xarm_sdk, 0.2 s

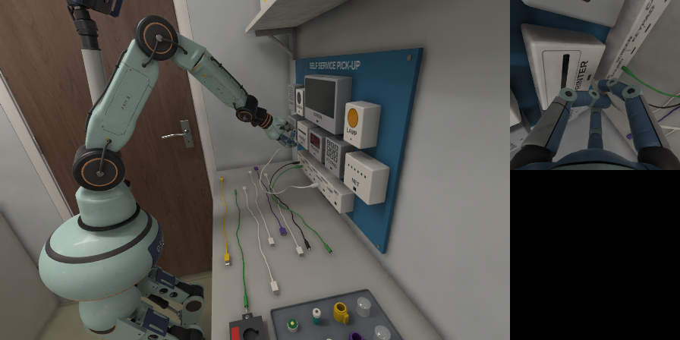R 613 214 229, 75 16 -64, -66 21 -72, 18, tips 0 17 122, 9 8 147, -18 12 149. Base. Camera 319 -678 539, 12 90 -42, 98 -17 -9
arm.set_servo_cartesian([613.1, 214.1, 229.4, -131.9, 15.1, -91.2])
arm.set_gripper_position(105)
arm.move_thumb(0.0, 16.6, 121.9)
arm.move_index(9.0, 8.4, 146.5)
arm.move_middle(-17.7, 12.2, 149.0)
base.move(0.0, 0.0, 0.0)

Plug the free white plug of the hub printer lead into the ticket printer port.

arm.set_servo_cartesian([615.5, 213.7, 229.9, -132.6, 16.0, -92.2])
arm.set_gripper_position(14)
arm.move_thumb(0.0, 16.4, 121.9)
arm.move_index(-2.7, 7.1, 141.1)
arm.move_middle(-6.8, 10.3, 145.2)
base.move(-0.1, 0.0, 0.0)
